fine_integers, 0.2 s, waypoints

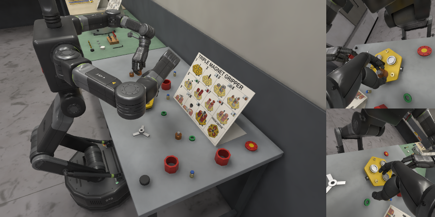R 339 -229 984, 0 1 -100, -51 86 1, 66, tips 15 6 125, 24 87 126, 7 88 125, -10 40 66, -22 39 59. L 360 6 970, 0 1 -100, 72 69 0, 24, tips 15 -27 124, 23 -65 126, 5 -66 125, -10 -42 56, -22 -41 51. Base. Camera 59 -1040 1597, 30 70 -65, 92 -40 0
33909,-22876,98366,8310,-30295,-118,6627,1465,620,12458,2398,8707,12560,651,8786,12509,-1007,4050,6609,-2171,3871,5948,35988,577,97020,-12292,-28891,-91,2406,1471,-2661,12410,2347,-6499,12560,528,-6636,12473,-967,-4215,5609,-2153,-4071,5097,0,0,0

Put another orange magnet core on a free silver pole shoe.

35518,-28043,97339,6313,-30785,53,6646,1451,648,12459,2390,8792,12560,650,8790,12504,-1014,4058,6537,-2149,3872,5952,33588,-3490,98524,-13288,-28433,33,909,1637,-4768,11797,2182,-5385,12240,532,-5604,12092,-976,-4232,5573,-2116,-4073,5101,-8,13,2
